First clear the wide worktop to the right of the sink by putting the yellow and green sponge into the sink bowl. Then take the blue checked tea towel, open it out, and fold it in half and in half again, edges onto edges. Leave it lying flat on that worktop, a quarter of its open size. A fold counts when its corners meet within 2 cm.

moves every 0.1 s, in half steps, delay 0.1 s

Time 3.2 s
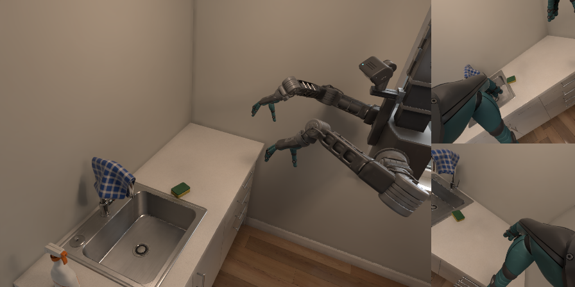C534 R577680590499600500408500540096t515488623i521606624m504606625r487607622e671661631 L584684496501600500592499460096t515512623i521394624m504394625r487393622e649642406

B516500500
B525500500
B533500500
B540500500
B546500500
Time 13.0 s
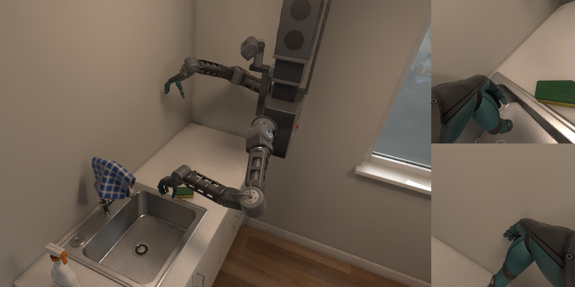C534 R451680646499600500408500540096t515488623i521606624m504606625r487607622e545661686 L460762520500600500575500434034t515478625i521428626m504428625r488428622e550703452

hold
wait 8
L507502511500508500500t500510500i500490500m500490500r500490500
L514502521500518500500t500522500i500478500m500481501r500478500
L520502529500526500500t500527500i500478500m500475500r500478500
L525504535500530500500i500484500m500481500r500484499
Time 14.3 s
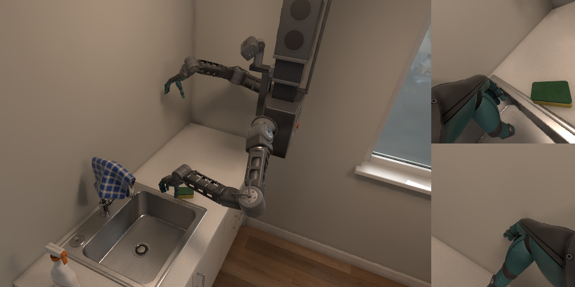C534 R451680646499600500408500540096t515488623i521606624m504606625r487607622e545661686 L462762524500600499567500426073t515498625i521409626m504410626r488409622e548701452

L525506539500534500500i500491499r500490500
L525506539500534500500r500495500
L525510539502534501500
L529512542503534499500
L528514544500534500500e457472503
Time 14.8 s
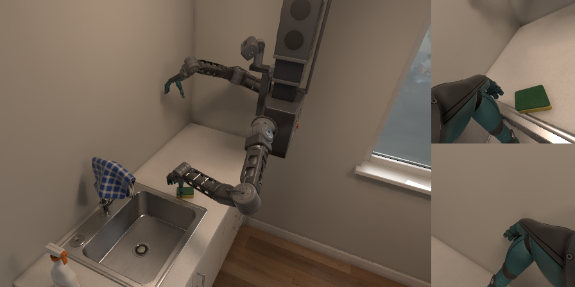C534 R451680646499600500408500540096t515488623i521606624m504606625r487607622e545661686 L469764534500600500544500410092t515507625i521400625m504400626r488400622e543699452

L528516544500532500500e450466505
L528520544500532500500e449470509
L527522540500532500500e454482513
L521518532500526500500e473506513
L516514524501518498500e488522511
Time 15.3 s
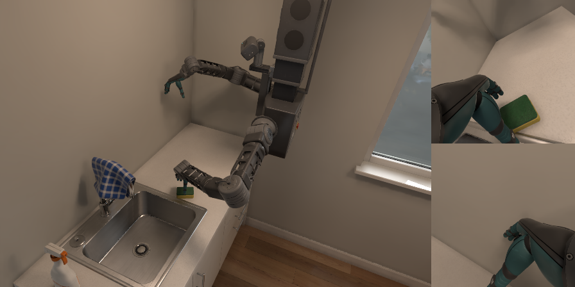C534 R451680646499600500408499540096t515488623i521606624m504606625r487607622e545661686 L476769545499600499515499401092t515507625i521400625m504400626r488400622e530691454

L510508514501510498500
L503502505
hold
hold
L503520499
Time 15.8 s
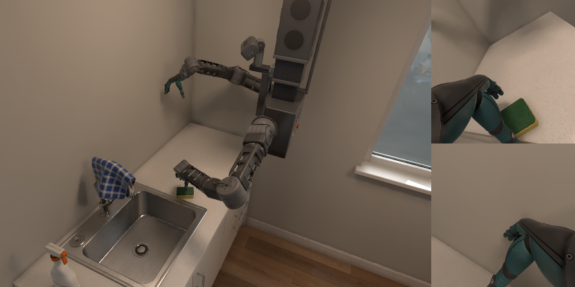C534 R451680646499600500408500540096t515488623i521606624m504606625r487607622e545661686 L478770547500600500509500400092t515507625i521400625m504400626r488400622e529695456

L504542499
L506554502
L502552501
L500542500
L500530500
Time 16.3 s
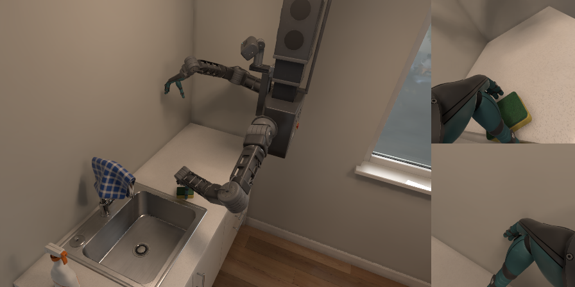C534 R451680646499600500408500540096t515488623i521606624m504606625r487607622e545661686 L479781547500600500509500400092t515507625i521400625m504400626r488400622e531703458

L500516500
hold
L500500500
hold
Lt500495500i500507501m500505500r500506500
Lt500489500i500514501m500511500r500512500
Lt500490500i500512500m500511500r500512500
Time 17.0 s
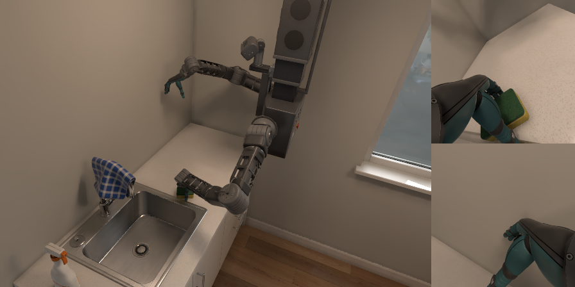C534 R451680646499600500408500540096t515488623i521606624m504606625r487607622e545661686 L479784547500600500509500400085t515503625i521404626m504403626r488403622e532706459

Lt500491500i500510500m500511500r500512500
Lt500490500i500510500m500512500r500512500
Lt500490500i500511500m500512500r500512500
Lt500491500i500511500m500512500r500512500
Lt500491499i500512499m500512499r500511500
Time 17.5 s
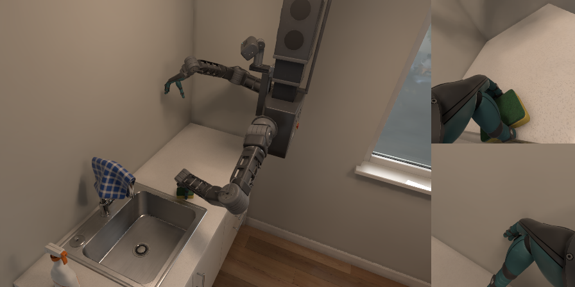C534 R451680646499600500408500540096t515488623i521606624m504606625r487607622e545661686 L479784548500600500509500400057t515492625i521420626m504420626r488420622e532706459

Lt500497499i500503499m500502499r500505500
Lt501490499i500505499m501502499r500505499
Lt501484499i500508499m501504499r500505499
hold
Lt500486499i499508499m500506499r500506500
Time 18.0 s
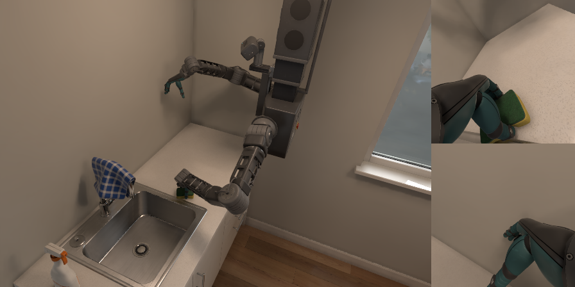C534 R451680646499600500408499540096t515488623i521606624m504606625r487607622e545661686 L479784548500600500509500400043t515486624i521428625m504427625r487428622e532706459

Lt500486498i499508498m500506499r500507500
Lm500506499
Lt501487498i500508499r500504499
Lm500505499r500505498
L501496498t501488498i500507499
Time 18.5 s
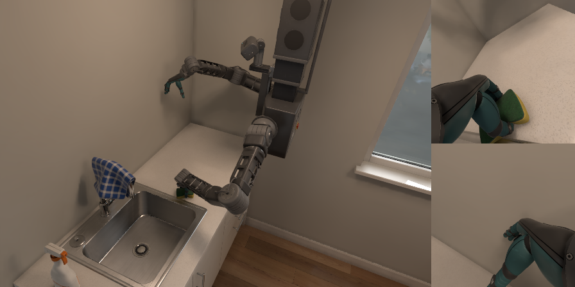C534 R451680646499600500408499540096t515488623i521606624m504606625r487607622e545661686 L479784548500600500509500400035t515482624i521432625m504431625r487430623e532706459

L498472493t501487498i500507498m500505499r501504499
L493448487i500507498r501503499
L491436482
L492434479t500487498m500504499r500503499
L490432478i500507499m500505499r500502499e495430482
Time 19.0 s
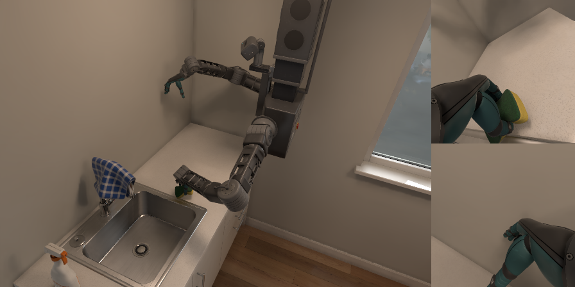C534 R451680646499600500408499540096t515488623i521606624m504606625r487607622e545661686 L477776545500600500509500400033t516481624i521434625m504432625r488431622e530697456

L486438472500492500500t501486498e526478483
L479450460500478500500m500506498
L471454445500468500500i500508498m500507498
L463466436500464500500t502490498
L463498432498462499500t500504501i500493501m500495501r500498501
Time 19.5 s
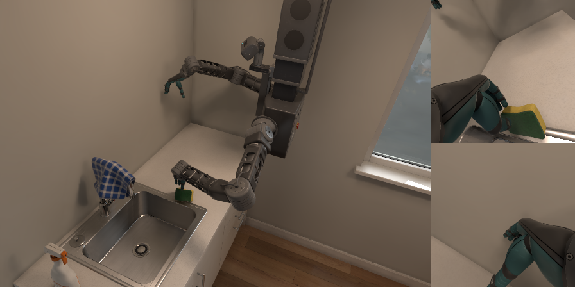C534 R451680646499600500408499540096t515488623i521606624m504606625r487607622e545661686 L471760534500600501525501403015t515469623i521440624m504438624r488433621e542696452

L463512430498460499500
L472508447500470500500
L487502475t500502501e509500499
Lm500499500
hold
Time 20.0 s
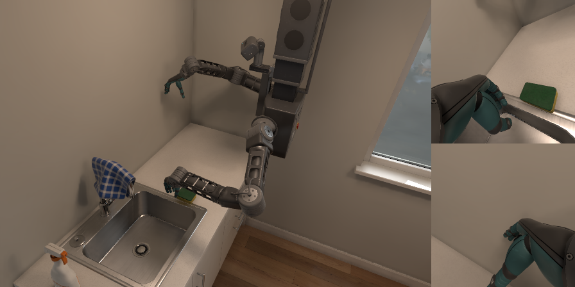C534 R451680646499600500408500540096t515488623i521606624m504606625r487607622e545661686 L465761522500600501548501412027t515474624i521432625m504432625r488431622e548699451

hold
L505500506500508500500t500505500i500495500m500495500r500495500
L511500512500518500500t500517500i500483500m500484500r500484500
L515500519500528500500t500528500i500472500m500475500r500474500
L518500522500534500500t500526500i500477500m500479501r500478500
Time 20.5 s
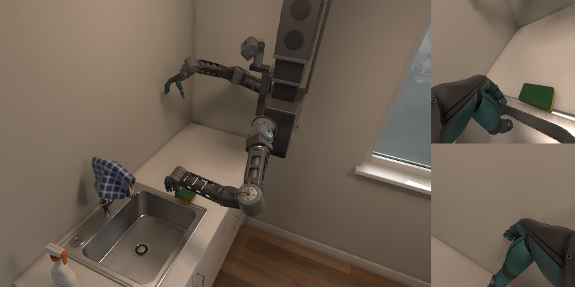C534 R451680646499600500408500540096t515488623i521606624m504606625r487607622e545661686 L466761523500600501542500409040t515481625i521426625m504425625r488425622e547699451

L518502522500536500500i500487500m500484500r500484499
L520504523500536500500i500494500
L520504523498536499500e463476503
L519506525498536499500e459472504
L519508525497536501500e456468505
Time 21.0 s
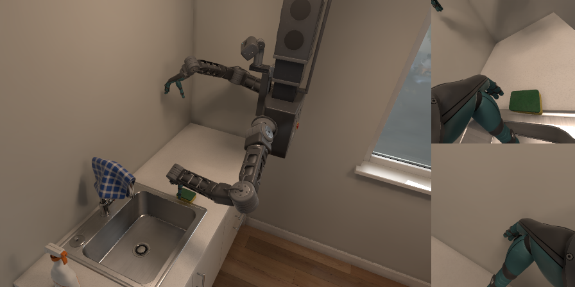C534 R451680646499600500408500540096t515488623i521606624m504606625r487607622e545661686 L471762529500600500510500401091t515507625i521400626m504401626r488400622e540695452

L519510525499536502500
L518510522498532499500
L515512519498528499500e456470514
L514514517498528499500e472506514
L517516518498532499500e489544515
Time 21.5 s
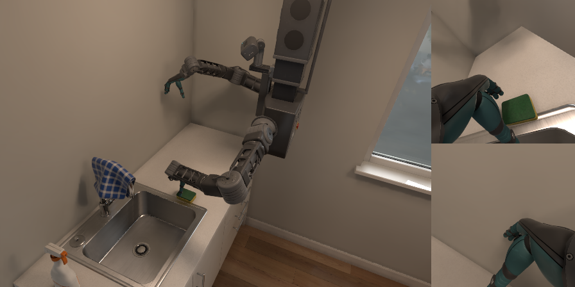C534 R451680646499600500408499540096t515488623i521606624m504606625r487607622e545661686 L476765535499600498477498403092t515507625i521400626m504400626r488399621e526687455

L517524520498530499500
L516536517497524501500
L512546514500516500500
L506556508
L501558503
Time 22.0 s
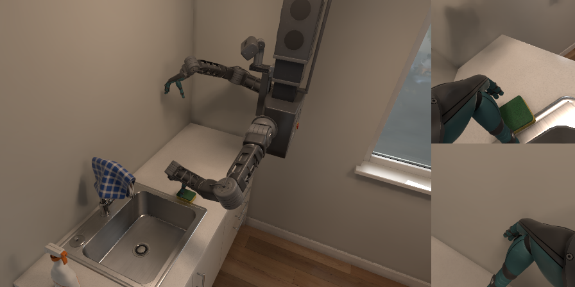C534 R451680646499600500408500540096t515488623i521606624m504606625r487607622e545661686 L480773539499600497457497410092t515507625i521400626m504400626r488399621e526700459

L500548500
L500532500
L500514500
hold
hold
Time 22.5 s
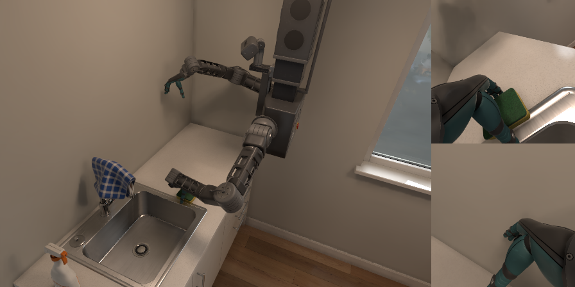C534 R451680646499600500408500540096t515488623i521606624m504606625r487607622e545661686 L480783540499600498456497410092t515507625i521400626m504400626r488399621e527708462

hold
Lt500492500i500509500m500509500r500510500
Lt500489500i500511500m500511500r500512500
Lt500490500i500510500m500511500r500512500
Lt500491500i500510500m500512500r500512500
Lt500491500i500510500m500506500r500505500
